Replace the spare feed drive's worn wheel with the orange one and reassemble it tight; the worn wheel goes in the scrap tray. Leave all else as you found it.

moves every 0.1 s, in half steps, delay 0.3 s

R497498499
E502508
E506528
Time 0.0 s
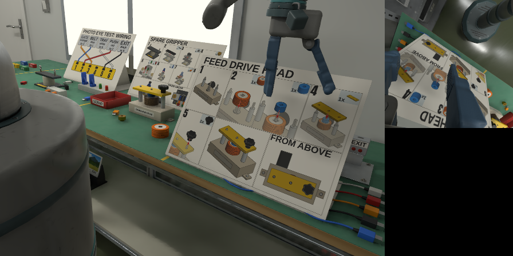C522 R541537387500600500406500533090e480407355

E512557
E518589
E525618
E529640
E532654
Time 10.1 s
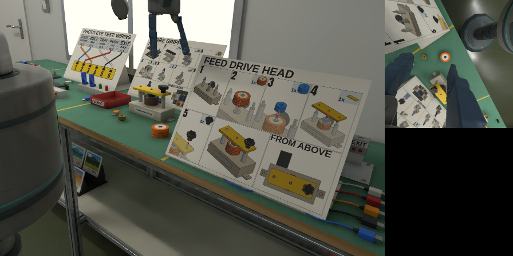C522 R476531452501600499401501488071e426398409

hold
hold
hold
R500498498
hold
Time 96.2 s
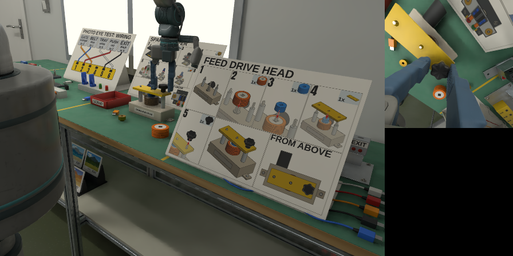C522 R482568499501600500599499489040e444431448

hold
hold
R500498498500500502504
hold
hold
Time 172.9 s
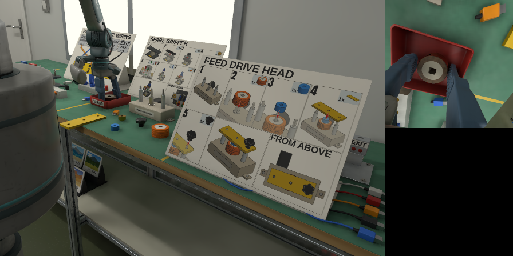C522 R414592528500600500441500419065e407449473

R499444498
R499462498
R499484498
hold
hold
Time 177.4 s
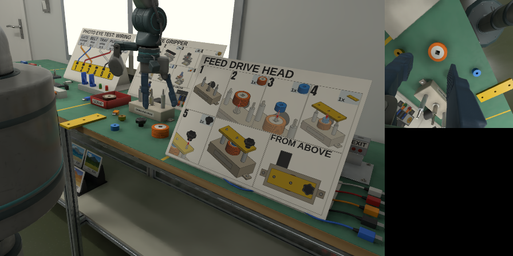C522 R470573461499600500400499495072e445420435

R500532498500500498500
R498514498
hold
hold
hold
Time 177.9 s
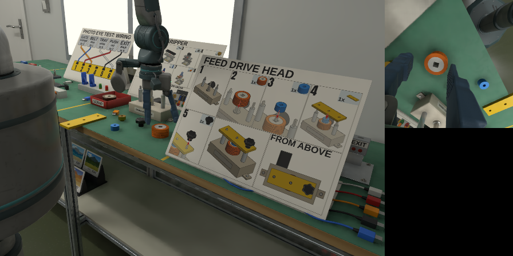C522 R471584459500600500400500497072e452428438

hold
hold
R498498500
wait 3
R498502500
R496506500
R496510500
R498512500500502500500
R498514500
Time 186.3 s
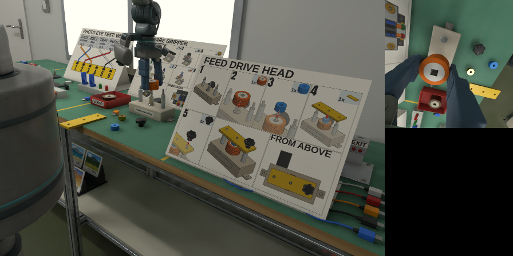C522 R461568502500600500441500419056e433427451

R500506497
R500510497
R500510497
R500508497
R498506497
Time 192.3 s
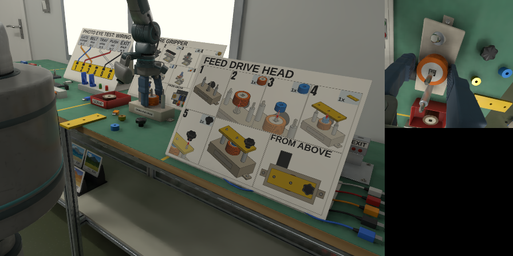C522 R461583502500600500441500419068e437437457

R500450497
R498448497500500500497
R495450494
R492456489
R494472492
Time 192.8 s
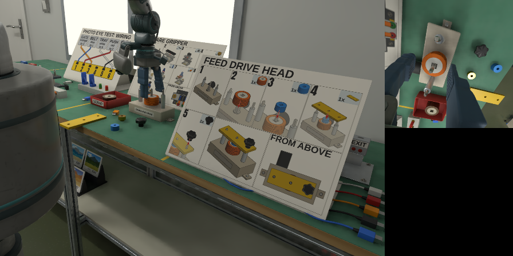C522 R461574501500600500441500419068e435431453

hold
hold
hold
hold
hold
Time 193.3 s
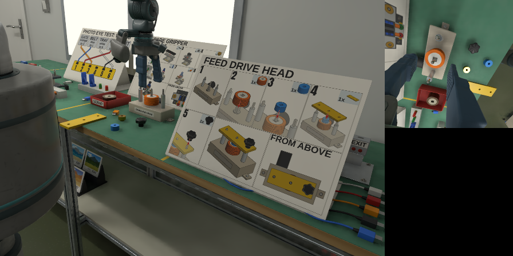C522 R460565500500600500441500419065e432424449

hold
R492498486500500500497
R486496471500500500493
R477494452
R470494442499500498493
R465498439
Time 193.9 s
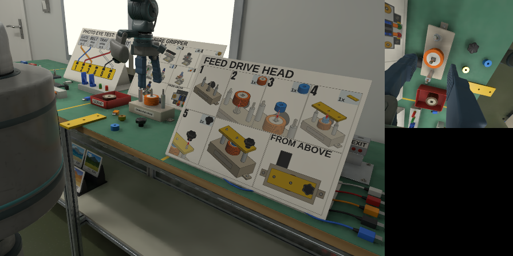C522 R459565498500600500441500419065e432424448

R465502442500498500496
R469510444
R470516445500500500497
R470518445
R468520442498500501497
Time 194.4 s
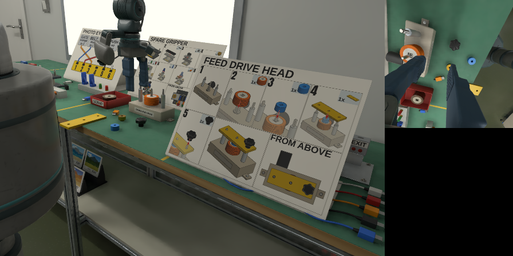C522 R450565483501600500442501419050e429418443

R471526442
R476532446
R478542456
R481552467
R484556475
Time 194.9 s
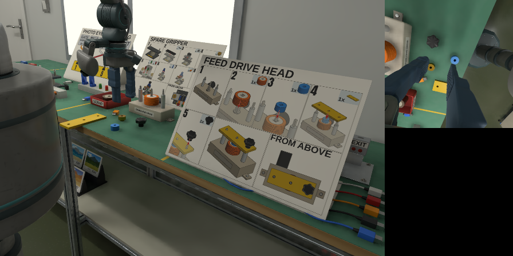C522 R443572469500600500441500419044e428417442

R488554479
R493546487
R498534497
R500516500
hold
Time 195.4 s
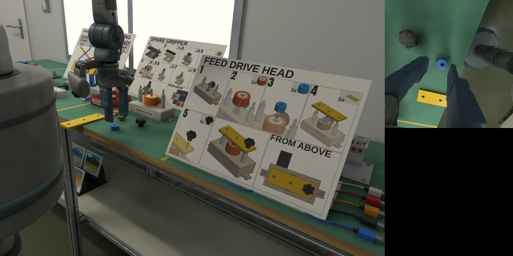C522 R439587461500600500441500419044e433426450

hold
hold
hold
R500500500
R500502500500500500497
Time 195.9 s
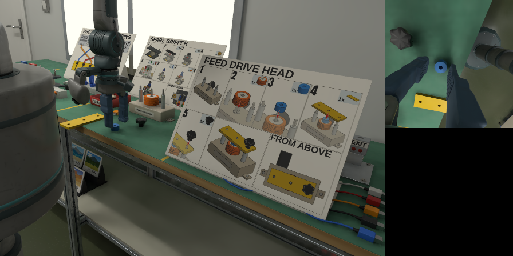C522 R439590462500600500441500419044e434431453

R500506500
R502508499502500499500
R500508497
R499508498
R500508500
R501506502499500498496
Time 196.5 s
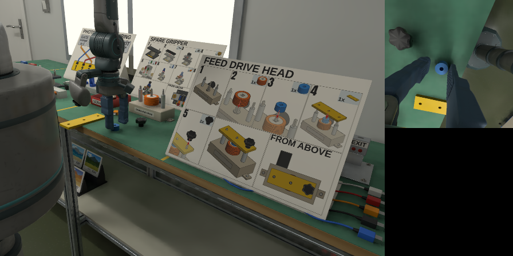C522 R439591462500600500441500419041e435432454

hold
R500500500
hold
hold
hold
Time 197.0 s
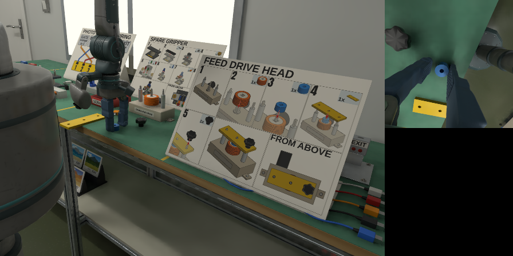C522 R439594462500600500441500419037e435434455

R499498498500500500495
hold
hold
hold
R502498499500500500495
hold
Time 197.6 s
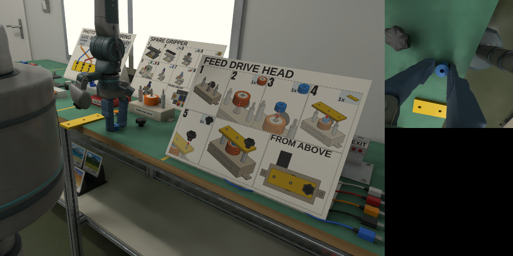C522 R439594463500600500441500419032e435435456

R499498498
hold
R499498498502500499496
hold
hold
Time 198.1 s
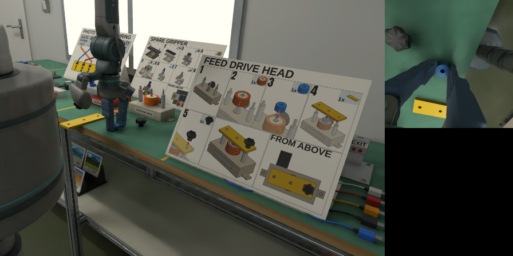C522 R439594463500600500441500419027e435435456

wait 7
R500486500
R498472501498502501505
R500458503
R501450504
R506448508
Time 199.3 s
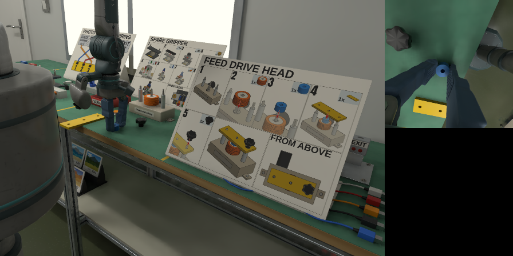C522 R439593463501600500441501419026e435434455

R509450513
R513452518
R514452519
R517456523
R519462529
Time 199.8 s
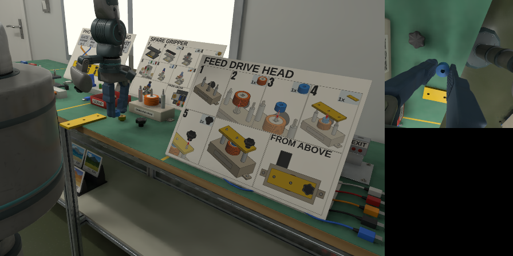C522 R440581465500600500441500419026e431423448

R518470534
R518474539
R521478542
R524478542
R524478542
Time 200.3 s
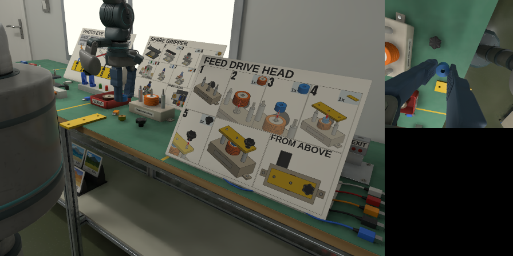C522 R445570473500600499441499419026e429417443

R522476541
R521478539
R523482541
R526490543
R528498544
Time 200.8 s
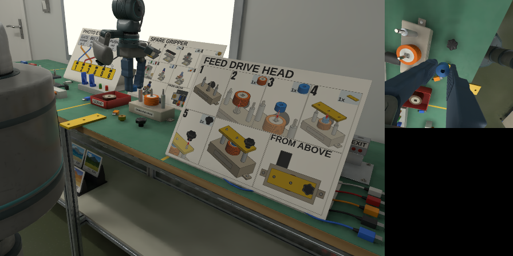C522 R451565483500600499441499419026e429417443

R529500546
R527500547
R526500545
R524502542
R513510525
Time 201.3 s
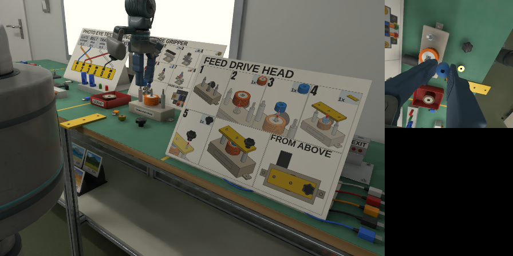C522 R458563497500600499441499420026e431422447

R505516506
R500512497
hold
hold
hold
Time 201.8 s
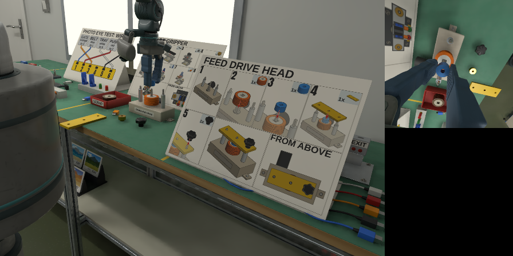C522 R463565505500600499441499420026e434428451

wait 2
R500498497
R502500499
R502502499500498500500
R500502497
R500502497
R499502498
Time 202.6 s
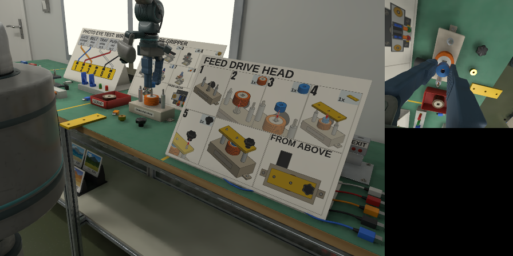C522 R464566505500600500441500419026e434429452

R500504500
R500504500
R500502497
R500502497
R499502498
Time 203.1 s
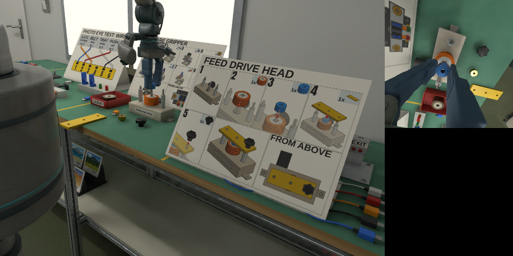C522 R464568505500600499441500419026e434430452

R499504498
R500504497
R500502497
R500502497503500500500
R500502497
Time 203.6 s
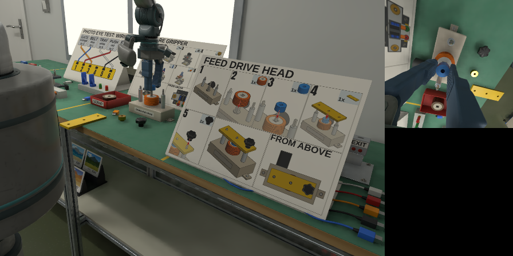C522 R464569505500600499441500419026e435430453

R500502497500500500500
R500502497
R502504499
R502502499
R500502497
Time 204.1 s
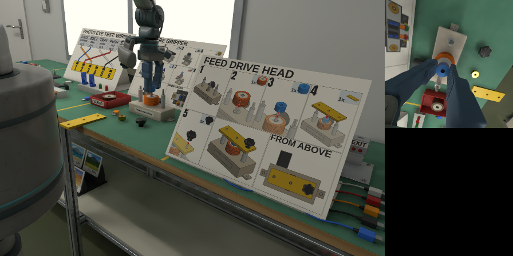C522 R464571505500600500442500419026e435431453

R500502497
R500504497
R500504497
R500502497
R500502497
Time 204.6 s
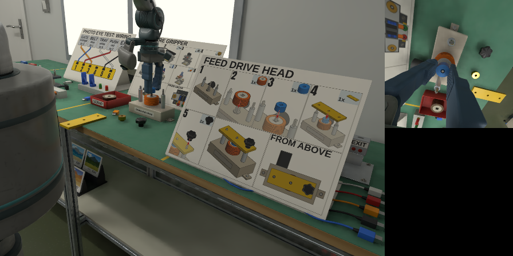C522 R464572505500600500442500419026e435432454

R500504497
R500506497
R500504497
R502502499
R502502499
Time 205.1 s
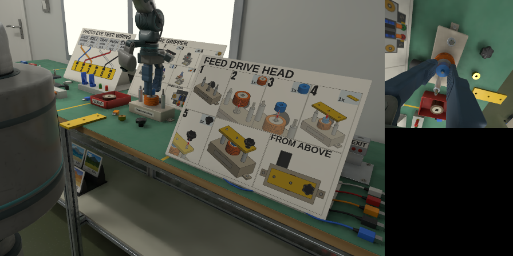C522 R464573505500600500442500419026e436433454

R500502497
R500502497
R500502497
R502502499
R502502499
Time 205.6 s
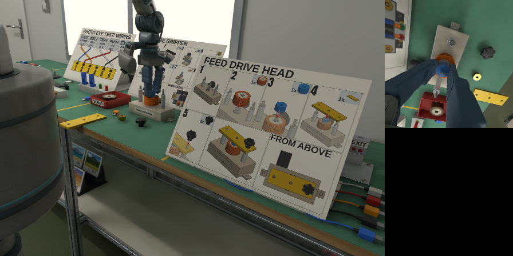C522 R464575505500600500442500419026e436434455

R500498497
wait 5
R500498497500500500515
R502498499500500500503
R502498499500500500509
R502496499
R502496499
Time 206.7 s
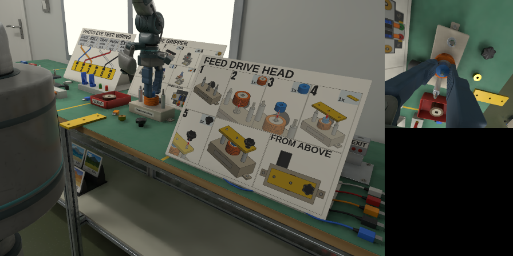C522 R464575505500600500442500419026e436434455

hold
R502496499502500499504
hold
R500496500500500500503
R498496497
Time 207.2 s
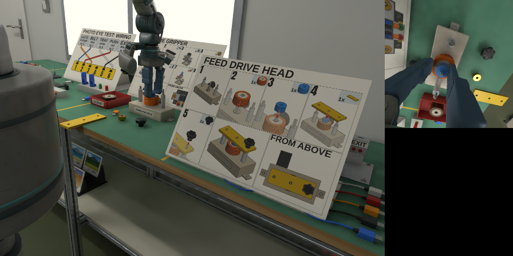C522 R464575505500600500442499419035e436434455

R496494495
R495488494
R495482496500500500503
R496474498
R499468498
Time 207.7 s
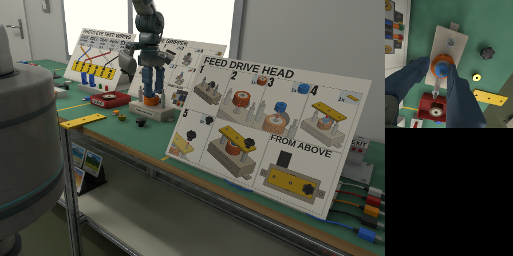C522 R464575505500600500442500419042e436434455

R499460498
R499458498
R499470498
R499486498
hold
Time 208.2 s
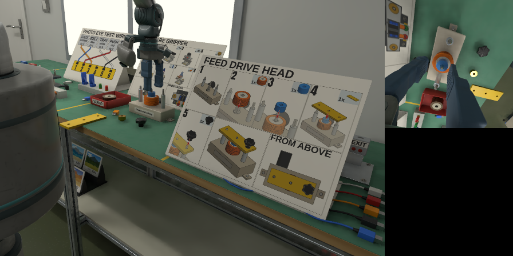C522 R463568505500600500442500419045e434429452

hold
hold
hold
R500498497
hold
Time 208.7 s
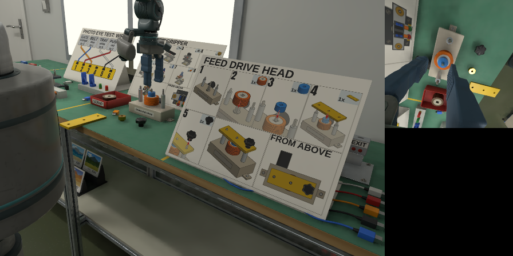C522 R463564505500600500442499419045e433427451

R500498497
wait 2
R486498488502508499500
R471496477502514499504
R458494467500522500500
R450492463500528500506
R448498466500532500500
R452504469501532501500
R453508474501530501500
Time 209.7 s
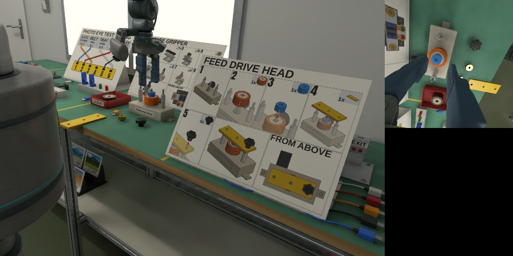C522 R459564502500600500436500423045e431424449

R453508478500530500504
R455508481499532502500
R456508480499532502500
R456506481500530500500
R454506481500530500503
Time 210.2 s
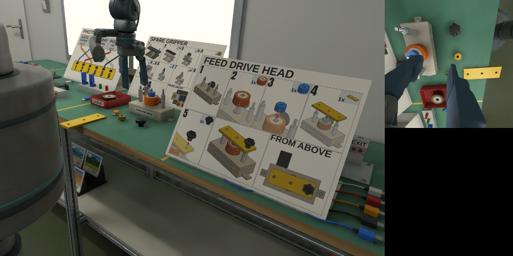C522 R445566493501600501415501447055e424420448

R454506480502532501500
R455508477501532503500
R457508476499530502500
R457508478500530500503
R455510478500532500500
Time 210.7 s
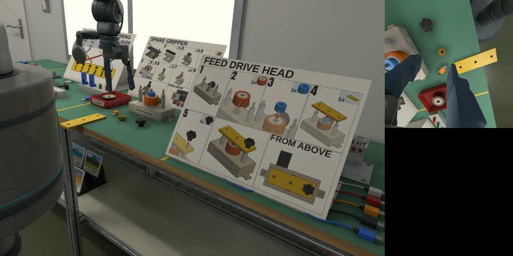C522 R433568489501600501403501475058e418418448

R454514476500532502500
R454518475500530502500
R455520474500530500500
R455520477500532500500
R456520477500532502504
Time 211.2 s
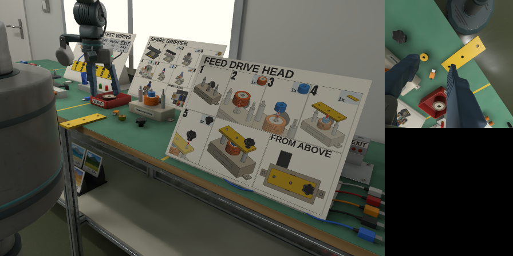C522 R420572483500600500400500505061e412418450

R458520477500530502500
R457520475501530502505
R456518477502532499500
R456520477502532499500
R462534481500528500500
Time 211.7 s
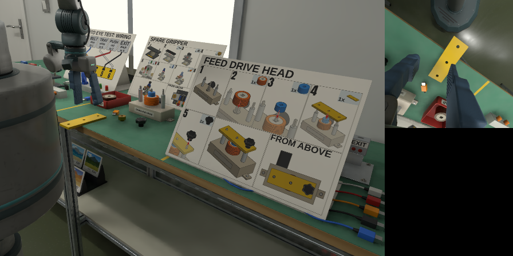C522 R408578477500600500406500534065e405421454

R472548484500522500500
R485548488500512500500
R494536492
R499518496
hold
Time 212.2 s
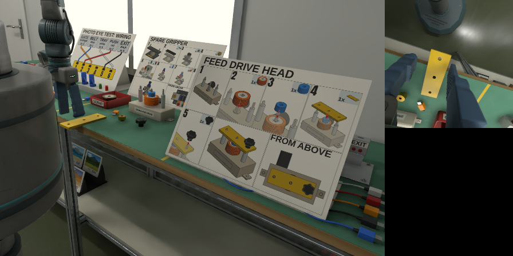C522 R398587473500600500418500557066e398428461

hold
hold
R500500500500502500500
R501504502
R501510502
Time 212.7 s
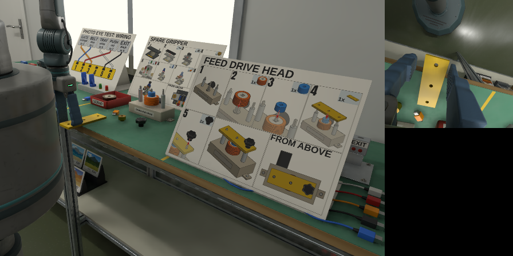C522 R397592472500600500419500559066e397433464

R503512500
R502514499
R500514500501500502497
R501514502
R503512500
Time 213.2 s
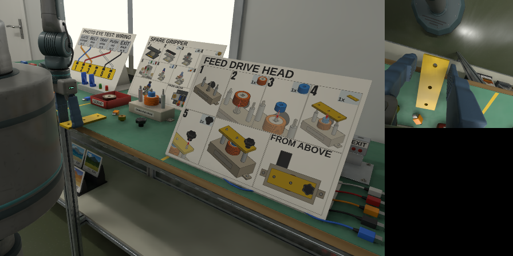C522 R397594473500600500419500559066e397435466

R502510496
R500508497
hold
hold
hold
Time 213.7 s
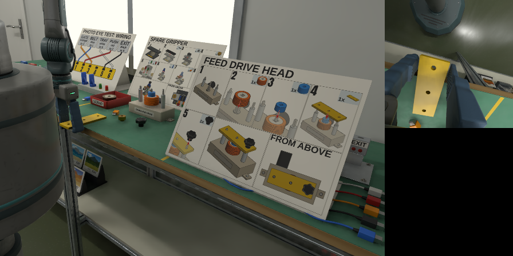C522 R398599473499600500419499559063e398439468

hold
R502496496502500499497
hold
R501498494500498500496
R501498494
R501498494499500498500
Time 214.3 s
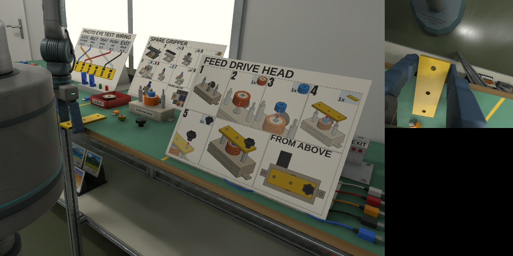C522 R398599473500600501419499559063e398440469

R502496496
hold
R502498496
hold
R500498497
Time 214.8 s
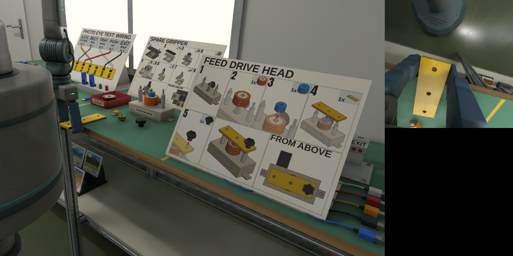C522 R398599472501600500419500559059e397439469

hold
R499498498500500500495
hold
hold
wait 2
R502496499500500500495
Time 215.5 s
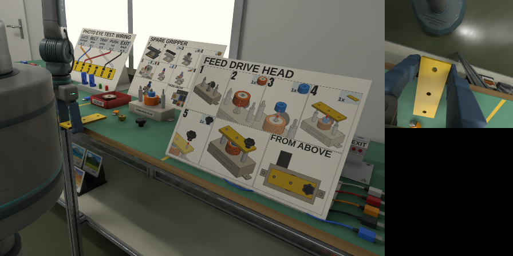C522 R398599472501600500419501559059e397440469

hold
hold
hold
R500498497503500500490
hold
